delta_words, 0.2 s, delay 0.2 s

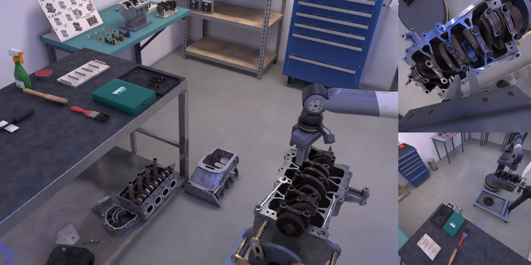R 340 802 949, 1 100 0, -70 0 -71, 21. Base. Camera 1864, 1 60 80, 100 -2 0

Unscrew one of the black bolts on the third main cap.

R left 2 down 24 away 6 cw 1 B500500500
